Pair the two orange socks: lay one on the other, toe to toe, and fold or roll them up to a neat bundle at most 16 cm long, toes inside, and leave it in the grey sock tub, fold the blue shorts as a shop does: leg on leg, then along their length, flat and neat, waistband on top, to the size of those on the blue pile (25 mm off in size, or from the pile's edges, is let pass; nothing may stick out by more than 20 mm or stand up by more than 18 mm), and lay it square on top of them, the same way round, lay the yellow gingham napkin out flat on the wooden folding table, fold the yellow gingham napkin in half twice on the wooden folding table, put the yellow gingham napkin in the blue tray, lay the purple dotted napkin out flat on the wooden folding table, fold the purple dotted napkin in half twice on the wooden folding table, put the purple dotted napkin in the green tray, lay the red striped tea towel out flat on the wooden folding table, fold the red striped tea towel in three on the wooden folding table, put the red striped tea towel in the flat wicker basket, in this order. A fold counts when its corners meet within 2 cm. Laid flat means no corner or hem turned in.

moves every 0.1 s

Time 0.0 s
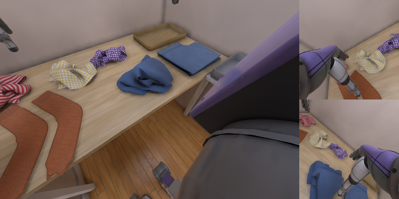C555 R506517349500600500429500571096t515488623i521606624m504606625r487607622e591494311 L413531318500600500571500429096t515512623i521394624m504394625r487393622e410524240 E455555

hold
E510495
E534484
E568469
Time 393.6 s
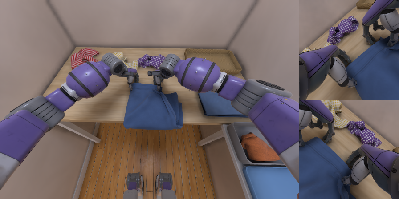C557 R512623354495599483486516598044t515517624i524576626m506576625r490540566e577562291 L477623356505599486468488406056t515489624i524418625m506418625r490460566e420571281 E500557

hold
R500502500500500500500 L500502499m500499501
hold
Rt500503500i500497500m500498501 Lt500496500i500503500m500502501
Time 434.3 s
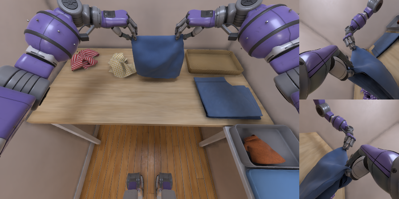C557 R534561373453582534413450499001t515538623i523555625m506555625r490543556e592545290 L482562373547581535414550499000t517462623i524448625m505449625r490457555e418553291 E500557

hold
hold
hold
hold
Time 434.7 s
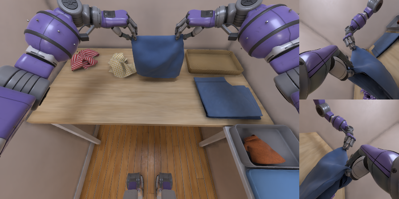C557 R534561373453582534413450499001t515538623i523555625m506555625r490543556e592545290 L482562373547581535414550499000t517462623i524448625m505449625r490457555e418553291 E500557

R500503496499499500500 L499503496499501501500
R499507492498498500500 L498507492498502501500
R499511488496498500500 L498511488496502500500
R498514485495498500500e507504494 L497514485495502499500
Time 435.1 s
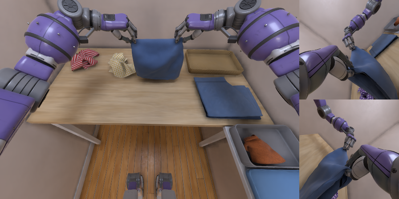C557 R533564370452583530413450499001t515538623i523555625m506555625r490543556e593546289 L481565370547583531413550499000t517462623i524448625m505449625r490457555e417555290 E500557

R498516482495497500500e508505492 L497515483495503500500
R497515481495497500500e508506492 L497515482495503500500
R497513481495497500500 L497514482495503500500
R497514481496497500500 L497514481496503500500
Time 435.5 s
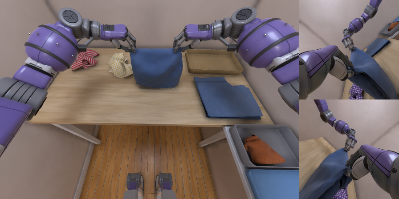C557 R532571362451585522413450499001t515538623i523555625m506555625r490543556e597549285 L480571362548584523413550499000t517462623i524448625m505449625r490457555e414559286 E500557

R497513481496497500500 L497513481496503500500
R496513481496498500500 L496513481496502500500
R496513481496498500500 L496513481496502500500
R497513481496498500500 L496513481496502500500
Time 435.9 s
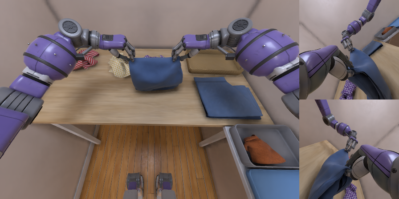C557 R531577353451586516413450499001t515538623i523555625m506555625r490543556e600552281 L479577354549586517413550499000t517462623i524448625m505449625r490457555e410562281 E500557

R497513481496497500500 L496513481495503500500e490504490
R497513481496497500500 L496513482496503500500e491503490
R496513481496498500500 L497513482496502500500
R496514481496498501500 L497513481496502500500
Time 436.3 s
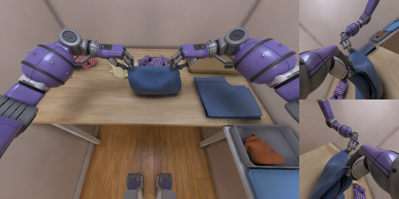C557 R529582345451586509413450499001t515538623i523555625m506555625r490543556e602554277 L477583345549586510413550499000t517462623i524448625m505449625r490457555e406564276 E500557

R497515481496498500500e506503492 L497514480496502500500
R498513481496497500500e506502492 L497514480497502500500
R498512481497497500500e505503492 L497514480497502500500
R497514481497498500500e505505491 L497514480496502500500
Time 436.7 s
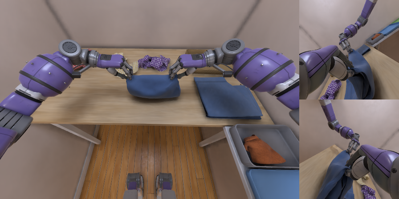C557 R528588336450587503413450498001t515538623i523555625m506555625r490543556e605556273 L476589336550587505413550499000t517462623i524448625m505449625r490457555e403567271 E500557

R497514481496498500500e504504491 L497513482496502500500
R498514480496498500500e504504491 L497514481496502500500
R498514481497498500500e504504491 L497514481497502500500
R498514481497498500500e504505492 L497514481497502500500
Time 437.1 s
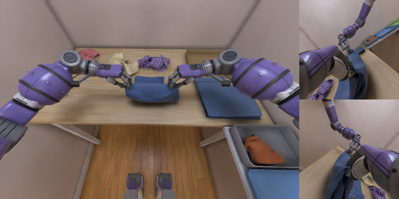C557 R527595328450587497413450499001t515538623i523555625m506555625r490543556e607558270 L475595328550587499413550499000t517462623i524448625m505449625r490457555e400569265 E500557

R497513481496498500500e504504492 L497514481496503500500
R498514481496498500500e503504492 L497514481496503500500
R498514482497498500500e503504492 L498513481497502500500
R498515481497498500500e503504492 L498514480496502500500
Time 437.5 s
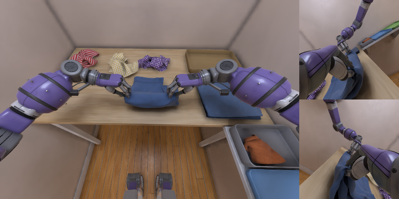C557 R526601320451587492413450499001t515538623i523555625m506555625r490543556e608560266 L474601320550587493413550499000t517463623i524448625m505449625r490457555e398571260 E500557

R498514480496498500500 L498513480496502500500
R499513480496498500500 L498513480497502500500
R499513480497498500500 L499514480497502500500
R499513480497498500500 L499513480496502500500
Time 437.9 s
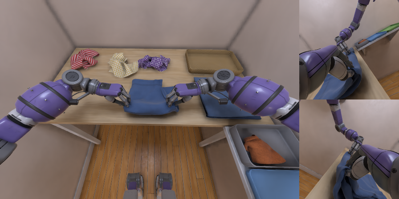C557 R526606311451586486413450499001t515538623i523555625m506555625r490543556e610561262 L473607311550586487413550499000t517463623i524448625m505449625r490457555e396572255 E500557

R499513480496498500500 L499513481496502500500t501479492
R499513480496498500500 L499513481497502500500
R499512481497498500500 L499513481497502500500i497512495
R499511483498498499500 L498511483497502501500m500510495
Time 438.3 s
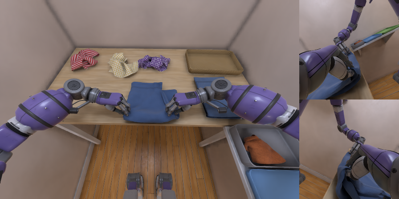C557 R525612302451585480413450499001t515538623i523555625m506555625r490543556e610563259 L473612302549585482413550499000t517462624i524448626m505449625r490457555e395573250 E500557

R500509485 L498510485498501502500
R501508487499499498500 L499508487499501502500i496513495e494496494
R501506490499500498500 L499506490
R500504493e502496499 L499504494500500502500
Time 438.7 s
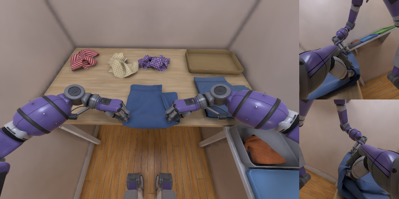C557 R525615296454586479412452499001t515538623i523555625m506555624r490543556e612563256 L472616297547586480412548499000t517463624i523448626m507449625r490457555e393572248 E500557

R500502497500500499500 Lt501478491
L500500499
hold
hold
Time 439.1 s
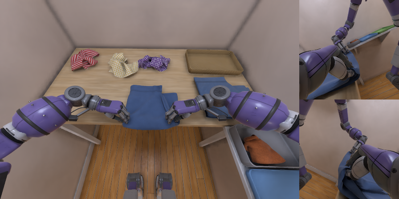C557 R525616296454586479412453499001t515538623i523555625m506555624r490543556e612562257 L472617296546587480412547499000t517463624i523448626m507449625r490457555e393572247 E500557

R503500499 L497500500
R506500499500500499500t502511496i500496498m500498498r500499502 L494500499t500487495i500505497m499502497r500501502
R508500499t500494500i501509500m500510500r500498506 L493500499500500501500t499505499i502487501m499488500r500503506
R508499500500500498500t500482501i500517500m500518500r500499507 L492499500500500502500t498517501i501479500m499481500r500501507
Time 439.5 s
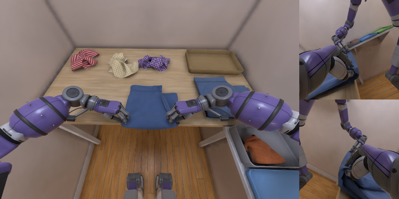C557 R528616295455587479411454499008t515537623i524560625m506561624r490541560e613561256 L470617296545587480411546499008t516464623i524441626m507441625r490459560e392571247 E500557

R508499500t500478502i500518500m500517501r500500507 L492499500t498521501i500481499m499480500r500500507
R507499499t500486501i500511500m500510501r500499505 L493499499500500501500t499514501m500487500r500501505
R506500499500500499500 L494500499500500501500t500505500m500495500r500501503
R505500500t500499500 L494499499500500501500
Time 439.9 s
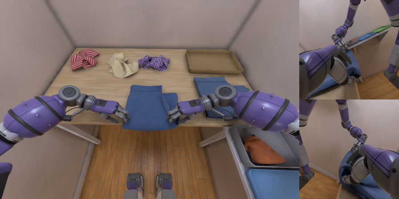C557 R531616295457588479410456499040t515519624i524574625m506575625r490540566e614560255 L467616295544588480410544499041t515481624i524426625m506425625r490460566e391569246 E500557

R503500500500500499500
hold
hold
R504497500501500499500 L497498500501499501500
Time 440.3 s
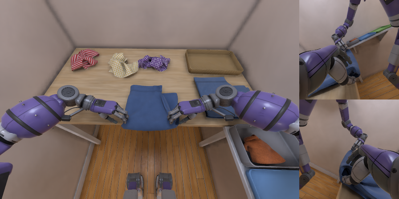C557 R531616295458588479410456499040t515519624i524574625m506575625r490540566e614560255 L466616295543588480410544499041t515481624i524426625m506425625r490460566e390569246 E500557

R507494499503501499500 L493495500502499502500
R510490498504502498500 L489490499504498503500
R512487497505502497500 L488487497506498503500
R511484497506503497500 L490484496506497503500
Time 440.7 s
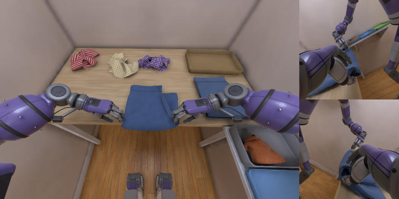C557 R536611295460591486408460498040t515519624i524574625m506575625r490540566e618555251 L461612295540591488408540499041t515481624i524426625m506425625r490460566e386564243 E500557

R508483495507503497500 L493483495506497503500
R505482494507503496500 L494482494507497503500
R504482493506502496500 L495482493507498504500
R503485494505502498500 L496484495505498503500
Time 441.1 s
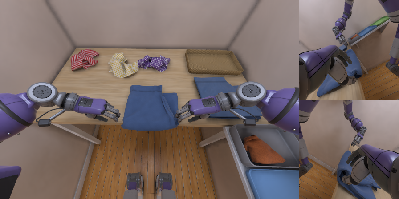C557 R538604293465594497406465498040t515519624i524574625m506575625r490540566e623546246 L459604293535594498406535499041t515481624i524426625m506425625r490460566e381554238 E500557

R503489496504502499500 L498489496503498502500
R502494498 L499495498
L499498500501500500500
hold
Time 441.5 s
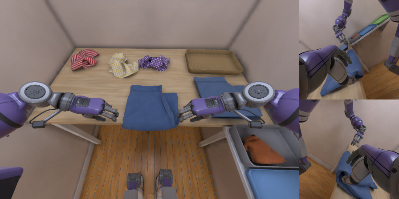C557 R539602292466594500406466499040t515519624i524574625m506575625r490540566e624542243 L458602292534594501406534499041t515481624i524426625m506425625r490460566e379549236 E500557

hold
B499500500
B491500500
B478500500
B463500500
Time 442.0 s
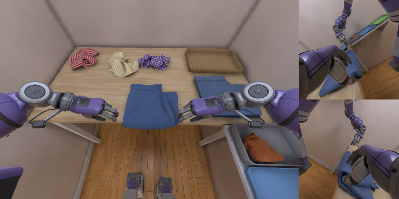C557 R539602291465594499406465499040t515519624i524574625m506575625r490540566e624542242 L458602292534594500406534499041t515481624i524426625m506425625r490460566e379549235 E500557

B451500501
B444499501
B442499501
B446500500
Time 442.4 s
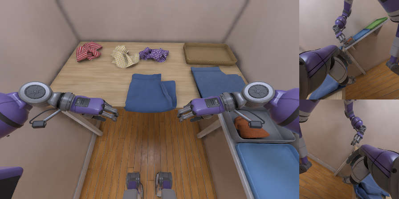C557 R539602292465594499406465499040t515519624i524574625m506575625r490540566e624543243 L458602292534594500406534499041t515481624i524426625m506425625r490460566e379549236 E500557

B455500500
B467500500
L500501502 B482500501
hold
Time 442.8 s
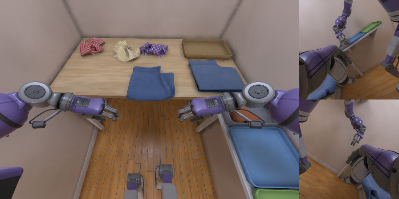C557 R539602292465594500406465499040t515519624i524574625m506575625r490540566e624543244 L458602292534594501406534499041t515481624i524426625m506425625r490460566e379549237 E500557

hold
hold
hold
hold
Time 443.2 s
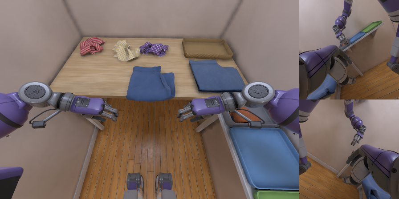C557 R539602292465594499406465499040t515519624i524574625m506575625r490540566e624543243 L458602292534594500406534499041t515481624i524426625m506425625r490460566e379549236 E500557

hold
hold
R499500506500504499500t500497500i500503500m500503500 L501500506500497501500t500503500i500497500m500497500
R498499512499508498500t500492500i500509500m500508500 L502499511499493502500t500509500i500491500m500491500
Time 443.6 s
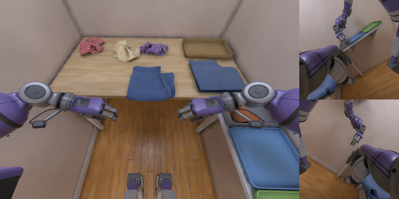C557 R539602293466594500406466501042t515518624i524575625m506575625r490540566e624543243 L458602293534594501406534497042t515482624i524425625m506424625r490460566e379549236 E500557

R497498518499512497500t500487500i500513500m500513500 L503498518499489503500t500514500i500486500m500487500
R497498523499515496500t500489500i500511500m500511500 L504498523499487504500m500489500
R497498525499517496500t500493500 L505498525499486504500m500494500
R496498526499518496500 L504497526499485504500
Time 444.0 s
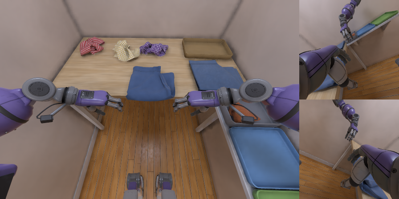C557 R538601302471596505407471521068t515505624i524589625m506589625r490540566e623543246 L460601302528596504406528480069t515495624i524411625m506411625r490460566e380552239 E500557

R496498526499518496500 L504497526499484504500
R496497525499517496500 L504498525499485504500
R496497525498517496500 L505498525499485504500
R495497526498518496500 L504497525499484504500
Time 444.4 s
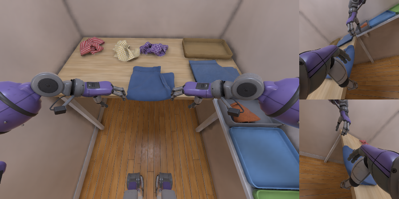C557 R536600313479597509414478545070t515504624i524589625m506589625r490540566e621546251 L461600313521598508412522458070t515495624i524411625m506411625r490460566e383555245 E500557

R495498523499518496500 L505498523500484504500
R494498520500518497500 L507499520500484503500
R492500515501518498500 L509500514500483501500
R491502511501518499500 L511501509501483500500
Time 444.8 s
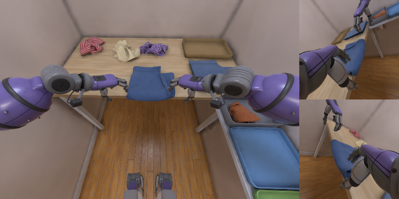C557 R534600322486598512427482566070t515504624i524589625m506589625r490540566e618551256 L464600322515598511424518438070t515496624i524411625m506411625r490460566e386560249 E500557

R489502507502518501500e491516507 L513502506502483499500
R488502505503518501500e489518506 L513502505503482499500
R488501504503518501500 L513503504502482499500
R488502504502518501500 L513502504502483499500
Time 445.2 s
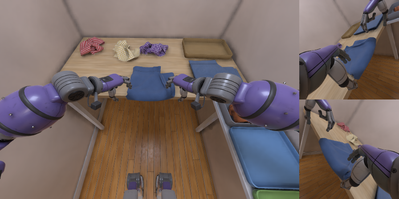C557 R529601325489598518448479583070t515504624i524589625m506589625r490540566e613559259 L469601325512598517443521421070t515496624i524411625m506411625r490460566e392569250 E500557

R488503504502517501500 L513503504502483499500
R488503504503517501500 L512503504503482499500
R489504502504516501500 L511504502505484498500
R491506500506514502500 L509506500507486498500e519521492
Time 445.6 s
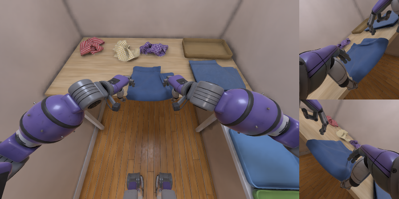C557 R524602327492597524471474592070t515504624i524589625m506589625r490540566e604570261 L474602326510597524465526410070t515496624i524411625m506411625r490460566e402581249 E500557

R494509497510511502500 L506509498510489497500e514518483
R496512495514508502500 L504511496513492497500
R498514493516506502500 L502513493515495496500
R499515492517505502500 L501514492517496496500
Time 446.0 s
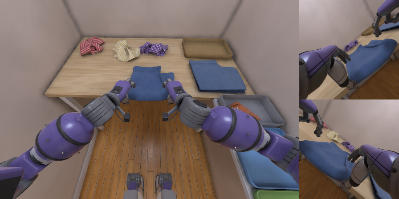C557 R522606326493590542484457589070t515504624i524589625m506589625r490540566e600579254 L476606325510590542478543412070t515496624i524411625m506411625r490460566e407588239 E500557

R499515492517505503500e495515474 L500514492518496496500
R499514492517504503500 L500515492517496496500
R499512494515503502500 L501512493514497497500
R499509496511502501500 L501510495510498499500
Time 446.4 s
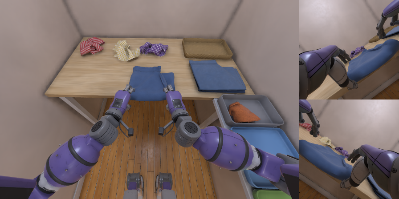C557 R522612323493578563492437577070t515504624i524589625m506589625r490540566e597585244 L477611323513577562486563424070t515496624i524411625m506410625r490460566e414594221 E500557

R499505498 L500506497
hold
hold
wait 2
L500500501
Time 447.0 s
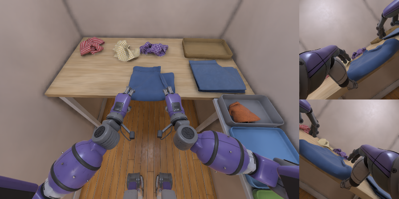C557 R522613323493575566493433574070t515504624i524589625m506589625r490540566e596587242 L477613322512575565486567427070t515496624i524411625m506410625r490460566e417595217 E500557

hold
hold
hold
R502503502501501500500t500495500i500505500m500505500 L500503502501500499500t500505500i500495500m500496500
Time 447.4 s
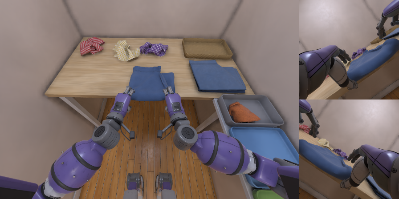C557 R522613323493575566493433574070t515504624i524589625m506589625r490540566e596587242 L477613323512574566486567427071t515496624i524411625m506410625r490460566e417595217 E500557

R504507504502501500500t500492500i500508500m500508500 L499507504t500508500i500492500m500493500
R505511506502501500500i500506500 L497512506502499500500
R506513508502501500500t500497500 L497514508503498500500
R506513510 L498513509
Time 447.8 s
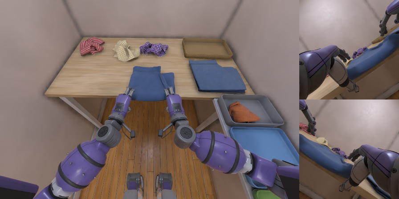C557 R524618326494573569494431572085t515497624i524596625m506597625r490540566e596587241 L476618326512572568488569429085t515504624i524403625m506404625r490460566e422597215 E500557

R504509510501501500500 L498509510e505503505
R502506510501500500500 L499506511501500500500e503502508
R501504511501500500500 L500505511e504503508
R501503511 L500503511501500500500e504503508
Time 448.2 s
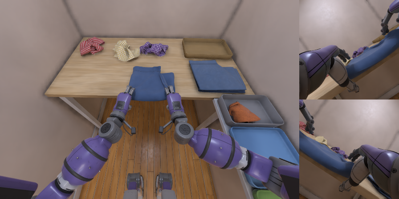C557 R525620330494572570494430571085t515497624i524596625m506597625r490540566e594588243 L476620330511572569488570429086t515504624i524403625m506404625r490460566e424598218 E500557

R500503511 L499503511
R499502512501500501500 L499503511
R499503511 L500503511
R500503509 L500502509501500500500
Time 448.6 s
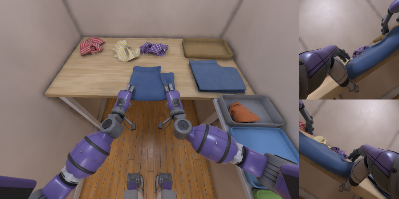C557 R525621335494571570495430571085t515497624i524596625m506597625r490540566e593589245 L475622335511571569488570430086t515504624i524403625m506404625r490460566e425599222 E500557

R500502506 L500501507
R500501503
R500500501
hold
hold
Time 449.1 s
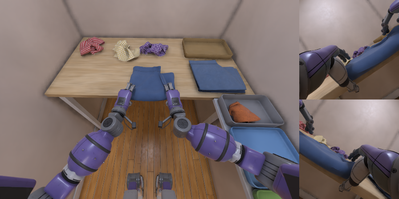C557 R525622337494571570495430571085t515497624i524596625m506597625r490540566e592589246 L475622336511571570488571430086t515504624i524403625m506404625r490460566e426599223 E500557

R500500500501500500500t500503500i500497500m500498500 Lt500497500i499505500m500503500
Rt500508500i500491500m500492500 Lt500491500i499510500m500509500
R500499499t500512500i500488500m500488500 Lt500488500i500514500m500512500
Rt500511500i500488500m500488500 L500499499501500499500t500488500i500514500m500512500
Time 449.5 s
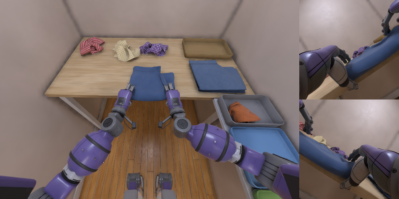C557 R525621336494570571495429570069t515504625i524588625m506589625r490540566e592589245 L475622336511571570488571430068t515495624i523413625m506412625r490460566e426599223 E500557

R500499499501500500500t500511500i500488500m500488500 Lt500488500i500513500m500512500
Rt500510500i500488500m500488500e501498503 Lt500489500i500512500m500512500
R500499500t500510500i500488500m500488500 L501499500t500490500i500511500m500512500
Rt500510500i500488500m500487500 L501499500501500500500t500491500i500510500m500512500
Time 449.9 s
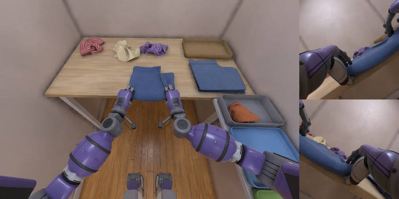C557 R525621336494570571495428569040t515517625i524572625m506574626r490540566e592588246 L475622336512570571489572431038t515482624i524430625m506428625r490460566e427600222 E500557

Rt500510500i500495500m500494500 Lt500490500i500504500m500505500
Rt500509500i500496500m500494500 Lt500497500i500499500
Rt501509498i499493499m500494498r500500499 Lt501490498i499506499m500506498r500500499
Rt502519494i498487497m500487496r500500497 Lt502481494i499512497m500512496r500500497
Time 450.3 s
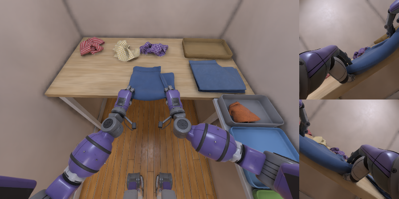C557 R525621336494570571495428570022t516528624i524564625m506565626r490540566e592588246 L475621336512569571489572432024t515473624i523435625m506434625r490460566e428600221 E500557

Rt502522492i498485496m499486495 Lt503474491i498515496m499515495
Rt501513496i499491498m499491497r500500497 Lt502482493i499511497r500500497
Rt501515495i499491497m499491496r500500497 Li499510497m500508497r500500497
Rt501516494i499490496m500490496r500500497 Lt502486495m500508497
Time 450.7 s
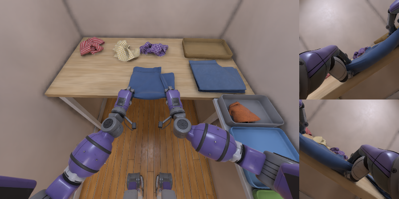C557 R525621336494570571495428570007t517536622i523557625m505558624r490540562e592588246 L475621336512569571489572432005t516462621i523442624m506442623r490460562e428600221 E500557

Rt501518494i498489496m500489496r500500497 Lt502485495i498511497m500509497r500500497
Ri498489496r500501497 Lt501484494m499510496
Rt501518493i498488496m500489495r500501497 Lt501483494i498512496m499511496r500499497
Rt501519493i498487496m499488495 Li498513496
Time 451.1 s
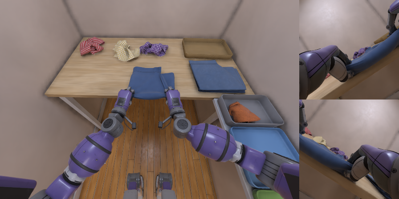C557 R525621336494570571495428570006t517536623i523557625m506557625r490541558e592588246 L475621336512569571489572432005t516463622i523443625m506444624r490459558e428600221 E500557

Rr500501498 Lt502482493r500499498
Rt501520492i498487495m499488494 Lt502481493i498513495m500511495r500499499
Rt501521492i498486495m500487494r500502499 Lt502480493i498513495m500512495r500499499
Lt502480492r500499499
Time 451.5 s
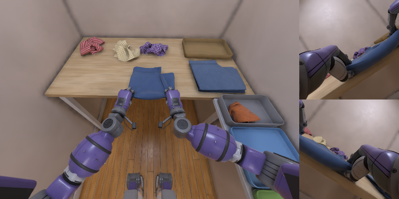C557 R525621336494570571495428570005t517536623i523556625m506556625r490542556e592588246 L475621336512569571489572432005t516463623i523444625m507444625r490458556e428600221 E500557

Lt502479492i497514495
Rt501523492 Lm498512494
Rt501523491i497486494
Rm499487494 Lt502478491i498515494m498512494
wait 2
Rt501523491
